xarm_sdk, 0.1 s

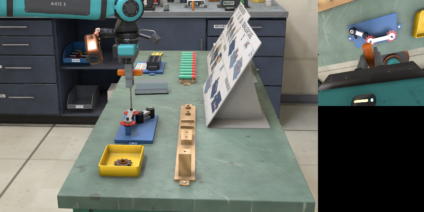R 606 211 146, 0 0 -100, -1 -100 0, 16. Camera 786 -1182 556, -6 94 -33, 100 6 -1
arm.set_servo_cartesian([605.7, 210.8, 146.1, 179.9, -0.2, -0.6])
arm.set_gripper_position(125)

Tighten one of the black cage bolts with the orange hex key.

arm.set_servo_cartesian([605.9, 210.3, 143.5, 179.8, -0.2, -0.6])
arm.set_gripper_position(1)
